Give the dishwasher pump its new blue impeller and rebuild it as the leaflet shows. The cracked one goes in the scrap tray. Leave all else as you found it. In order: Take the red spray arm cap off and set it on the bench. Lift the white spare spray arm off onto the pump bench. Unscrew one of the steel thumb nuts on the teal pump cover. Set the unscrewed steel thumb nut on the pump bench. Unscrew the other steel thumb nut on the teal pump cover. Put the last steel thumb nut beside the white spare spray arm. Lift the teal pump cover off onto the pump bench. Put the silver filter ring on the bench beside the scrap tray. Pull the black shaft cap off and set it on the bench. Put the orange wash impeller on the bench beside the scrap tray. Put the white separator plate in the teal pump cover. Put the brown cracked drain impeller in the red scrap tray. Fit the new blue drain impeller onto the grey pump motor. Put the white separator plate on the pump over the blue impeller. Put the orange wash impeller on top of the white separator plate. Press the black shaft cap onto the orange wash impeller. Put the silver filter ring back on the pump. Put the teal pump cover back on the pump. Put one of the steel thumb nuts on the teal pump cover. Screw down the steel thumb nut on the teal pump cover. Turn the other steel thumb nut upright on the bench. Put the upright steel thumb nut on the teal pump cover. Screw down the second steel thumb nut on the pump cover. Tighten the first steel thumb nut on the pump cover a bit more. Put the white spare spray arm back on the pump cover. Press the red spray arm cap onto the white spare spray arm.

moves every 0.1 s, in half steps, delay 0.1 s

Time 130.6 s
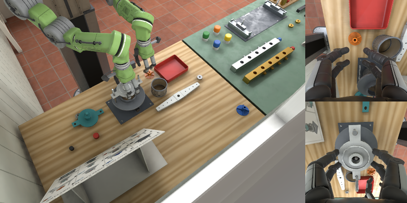C559 R469685382501600500443501582078t519452647i518546647m482546646r482453647e405643419 L487696421499600499557500418033t518525647i518475646m482475647r482524647e453645488

R494420498 L492420470499500502500
R481424492 L486422464498500503500
R454442485500502500500 L478434455
R420470475500504500500 L467450445498500503500
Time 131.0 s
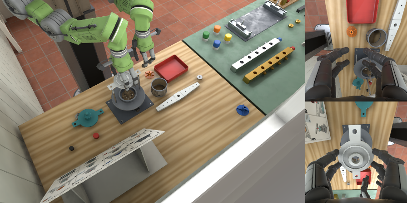C559 R468671381501600500443501582078t519452647i518546647m482546646r482453647e405635419 L486681415497600497557499418033t518525647i518475646m482475647r482525647e455639483

R396492467500506503500 L459468437
R390500462 L453484431498500503500
R396506464502504501500 L450496428
R404516469502506501500 L451500427498500503500
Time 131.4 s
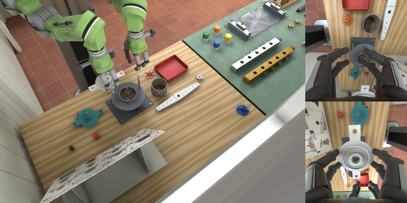C559 R447667373501600499445501584078t519452647i518546647m482546647r482453647e390633421 L477674400495600497557500418033t518525647i518475646m482475647r482525647e456634469

R426528477500504503500 L455502432
R456542489 L460506438496500502500
R480540498 L465514449
L476524461496500502500
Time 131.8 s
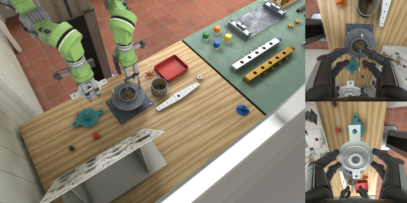C559 R434674369501600500447500585078t519452647i518546647m482546647r482453647e384639422 L467675385494600496557501418033t518525647i518475646m482475647r482525647e456634458

L483534476
L489542488
L493548495
L497548500497500500500
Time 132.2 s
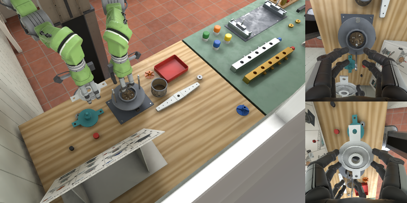C559 R434675369500600500447500585078t519452647i518546647m482546647r482453647e384639423 L464683380493600496557501418033t518525647i518475646m482475647r482525647e455639456

L500548503
L502548504
L500546503
L500540503
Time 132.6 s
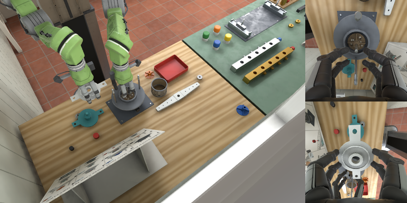C559 R434675369500600500447500585078t519452647i518546647m482546647r482453647e384639422 L464693380492600495557500418033t518525647i518475646m482475647r482525647e455643457

L500526503
L500512503
hold
hold
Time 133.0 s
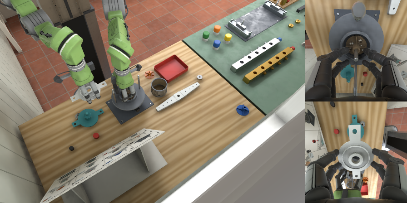C559 R434675369500600500447500585078t519452647i518546647m482546647r482453647e384639422 L464698380492600495557500418033t518525647i518475646m482475647r482525647e455645458

hold
hold
L500498503
R500498503
hold
R500498503 L500498503
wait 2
R481500492 L500500503t500494500i500505500m500506500r500494500
R465506480500498500500e487498498 L499500504t500488500i500511500m500511500r500488500
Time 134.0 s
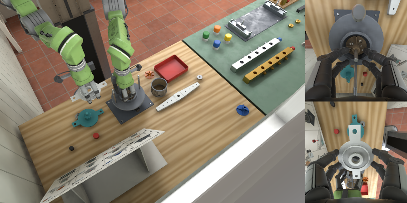C559 R433675368500600500447500585078t519452647i518546647m482546647r482453647e384639422 L465698380492600495557500418031t518523647i518476646m482476647r482524647e455645458

R460536477e484508501 Lt500488500i500512500m500512500r500487500
R465568480499496502500e481524509 Lt500494500i500510500m500506500r500494500
R469584485497496500500 Lt500500499i500501500m500506500r500495500
R475580487497496500500 Lt500494498i500506498m500505498r500495498
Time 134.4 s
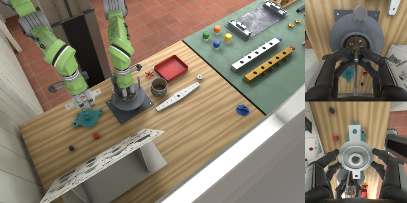C559 R425687363500600500445500584078t519452647i518546647m482546647r482453647e380643424 L464698380493600495557500418015t518515647i518484647m482486647r482513647e455645458

R481572492 Lt500489496i500512495m500511495r500489495
R489562495498498499500 Lt500486494i500517492m500514492r500485492
R494552498 Lm500511494r500489494
R496544499 L500494503t500487495i500518493r500490496
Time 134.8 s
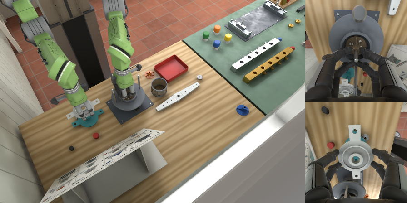C559 R422702361500600500444500583078t519452647i518546647m482546647r482453647e378650425 L465698380493600495557500418013t518514646i518485646m482494643r482505643e455645458

R496542502 L499470502m500509497
R498542503 L499444502
R498542503 L500428503
R499538502t500507500i500489499r500507500 L500424503
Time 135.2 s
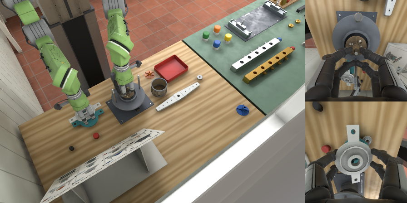C559 R422711361500600500444500583074t519452647i518542647m482539646r482465646e378653425 L465688380493600494557499418013t518514647i518485647m482494644r482505644e455642457

R498524503t500515499i500481497m500486498r500513498 L500422503
Rt500517498i500481497m500487498r500512498 L504424505
Rt500515498 L521436522
Ri500490499m500493500r500506500 L542452541
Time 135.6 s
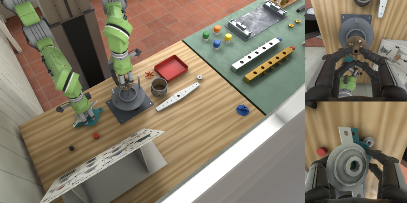C559 R422714361500600499444500583047t519467645i518529645m482526645r482476644e378654425 L465675381493600494557499418013t518513647i518485647m482494644r482505644e455636456

Rt500501501i500494500m500498501r500501501e501502498 L561474560e519478540
Rt500498501i500496500m500501501r500499501e501504498 L573490573e519482550
Rt500496501i500498499m500502500r500498500e501504498 L580498578e518488551
Rm500502500r500497501 L581502576
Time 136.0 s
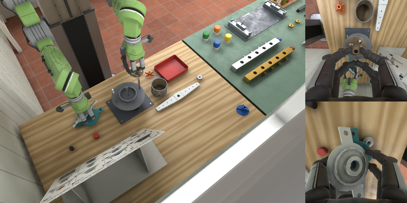C559 R422714361500600499444500583045t519468646i518529646m482526646r482475645e378654425 L478670393492600494557499418012t518513647i518485647m482494644r482505644e458632464

Rt500497501i500499500m500502500r500497501 L578508574
Ri500499500m500503500 L573518570
Rr500498500 L569536568
Ri500499500 L564554562
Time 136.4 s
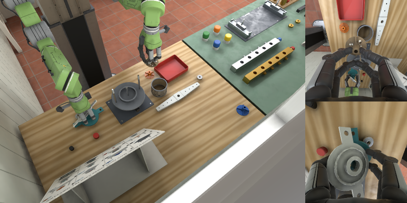C559 R422714361500600499444500583050t519465647i518531646m482529646r482471646e378655425 L496674410492599494557500418012t518513647i518485647m482494644r482505644e462633476

L561566560
L559570559
Ri500499500m500501501 L556570556
L553568557
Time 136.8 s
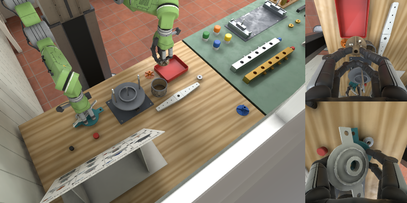C559 R422714361500600499444501583050t519464647i518531647m482530646r482470646e378655425 L509688422492599494557500418012t518513647i518485647m482494644r482505644e463640481

L549564552
Ri500500499 L546556547
L537544538
L525532527
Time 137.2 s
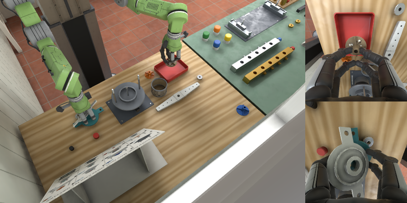C559 R422714361500600499444501583051t519464647i518531646m482531647r482470646e378655425 L518701432492600495557500418012t518513647i518485647m482494644r482505644e465644484

Rt500501499i500498500m500499499r500501500 L511516515
Rt500496500i500509501m500508500r500490501 L503504507
Rt500497500i500507501m500508500r500491501
Rt500495500i500509500m500509500r500490500
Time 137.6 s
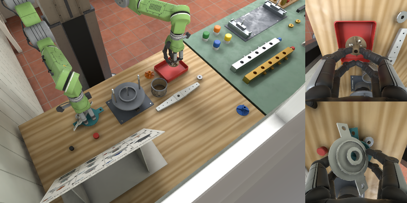C559 R422714361500600499444501583058t519462647i518536647m482536647r482464647e378655425 L520703434492600494557500418012t518513647i518485647m482494644r482505644e465645485

Rt500497500m500505500
hold
hold
hold
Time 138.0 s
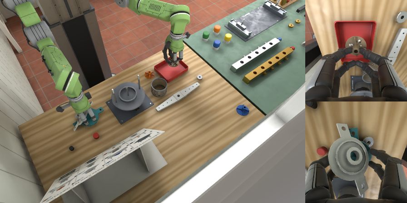C559 R422714361500600499444501583065t519459647i518541646m482540647r482459646e378655425 L520703434492600495557500418012t518513647i518485647m482494644r482505644e465645485

Rt500499500i500501500m500501500r500499500 L494518501
Rt500493500i500507500m500507500r500493500 L492536501499500502500
R499498502t500488500i500512500m500512500r500488500 L493544503i500519492
R499496502t500484500i500516500m500516500r500484500 L498540503
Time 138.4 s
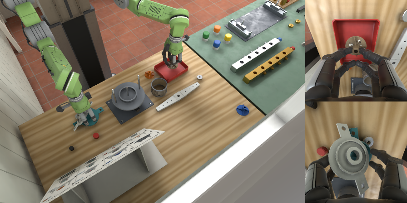C559 R422714361500600499444501583078t519453647i518546647m482546647r482454647e378655425 L519709434491599494557500418012t518513647i518485647m482494644r482505644e465647485

Rt500483500i500518500m500518500r500482500 L499538502
Rt500485500i500516500m500516500r500484500 L499534502
Ri500510500r500490500 L499520502
R499496502 L499506502
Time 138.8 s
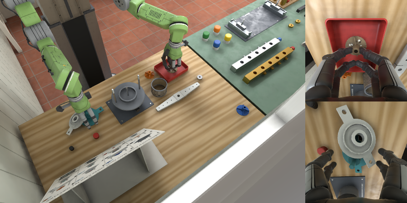C559 R422713361500600499444501583114t519435647i518565647m482565647r482435647e378654425 L519716434491599494557500418012t518513647i518485647m482494644r482505644e465649485

R499484502
R499474502
R499468502
R499466502
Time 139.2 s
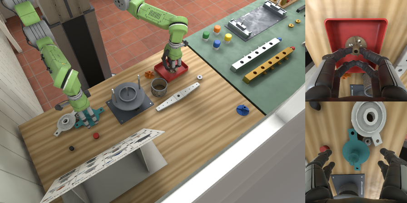C559 R422709361500600499444501583119t519433647i518567647m482567647r482433647e378653425 L519716434492599494557500418012t518513647i518485647m482494644r482505644e465649485

R499458502
R498446499
R498436499
R498434499
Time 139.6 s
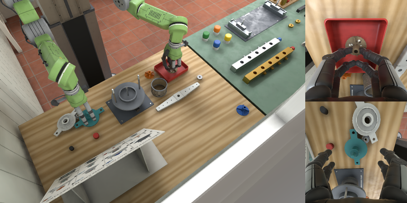C559 R422698361500600499444501583119t519433647i518567647m482567647r482433647e378650425 L519716434492600494557500418012t518513647i518485647m482494644r482505644e465649485

R499442502
R500456503
R500476503
R499490502
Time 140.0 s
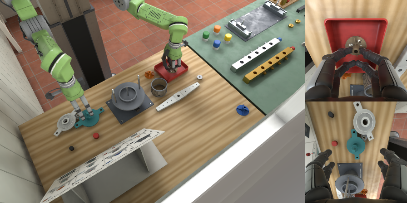C559 R422689361500600499444501583119t519433647i518567647m482567647r482433647e379646423 L519716434492599494557500418012t518513647i518485647m482494644r482505644e465649485

hold
hold
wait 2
R487508530 Lt500494498i500510497m500505498r500495498
R473518559500498500500 L499502502t500499500i500501500m500501500r500499500
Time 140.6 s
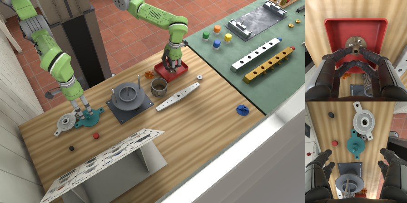C559 R421689363500600499444501583119t519433647i518567647m482567647r482433647e378646425 L520716434492600494557500418012t518513647i518485647m482494644r482505644e465649485

R463526577 Lt500501500i500499500m500499500r500501500
R464526580500498500500 Lt500502500i500499500m500498500r500502500
R468522570 L496500502t500502500i500498500m500498500
R474518550502498501500 L497496500t500503500i500497500m500497500r500503500
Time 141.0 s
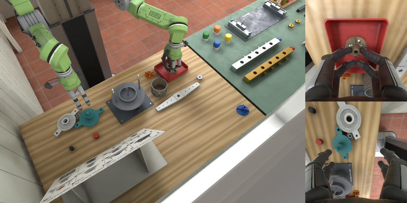C559 R414694379500600498443501582119t519433647i518567647m482567647r482433647e368650440 L519716434492599494557500418017t518515647i518483647m482492644r482507645e465650485

R486510527 L498494499t500508500i500492500m500489501r500512501
L500488500t500509499i500492499m500486501r500515501
R499500502 L500466500i500495499m500488501r500513501
L502442501500496500500m500492501r500508501
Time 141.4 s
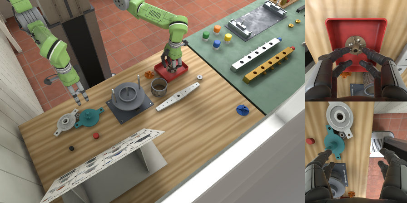C559 R412696382500600499442500581119t519433647i518567647m482567647r482433647e366650442 L519715434492599494557500418031t518523647i518476647m482481645r482519645e465649485

L515424493500482500500t500501500r500504501
L531422483500462500500
L557442471502438501500
L575470462502418501500r500501500
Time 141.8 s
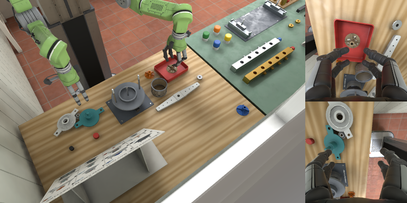C559 R412696382500600499442500581119t519433647i518567647m482567647r482433647e366650442 L526699430494599492577500436034t518525646i518475646m482476646r482524646e470644481

L587488456502406501500
R500500500 L590496458501404498500
L590498458500402497500
L585500459500402497500
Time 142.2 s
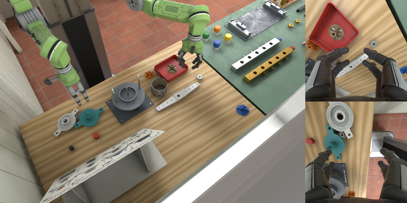C559 R412696382500600499442500581119t519433647i518567647m482567647r482433647e366650442 L545698420499600491600501500034t518525646i518475646m482476646r482525646e485641472

L578500462500410497500
L566504468500422497500
L547518479500446497500
L524530487500472497500
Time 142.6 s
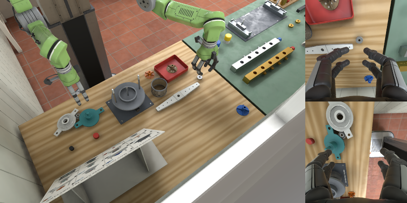C559 R412696382500600499442500581119t519433647i518567647m482567647r482433647e366650443 L560699413504600493585501553034t518525646i518475646m482475646r482525646e496635464

L508524496498490496500
hold
L496500502498500499500
L496498502
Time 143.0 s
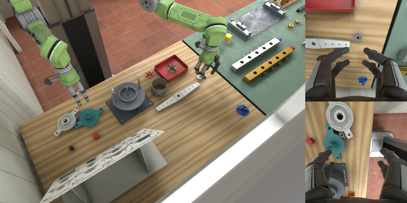C559 R412696382500600499442500581119t519433647i518567647m482567647r482433647e366650443 L561703412505600492582500557034t518525646i518475646m482475646r482525646e497635463

hold
hold
R498500499
L496498499
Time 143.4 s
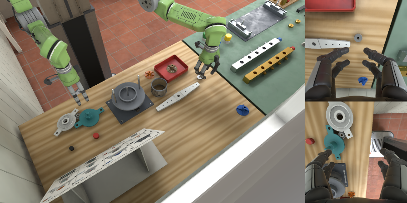C559 R412696382500600499442500581119t519433647i518567647m482567647r482433647e366650442 L561703412505600492582500557034t518525646i518475646m482475646r482525646e497635463

R497500500
L497498500
hold
hold
B502501500
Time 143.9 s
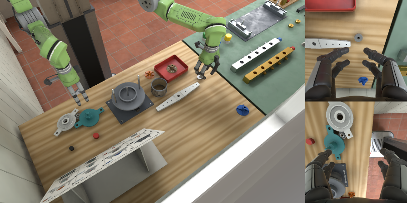C559 R412696382500600499442500581119t519433647i518567647m482567647r482433647e366650442 L561703412505600492582500557034t518525646i518475646m482475646r482525646e496635463

B508502500
B518504500
B527506500
B535509500
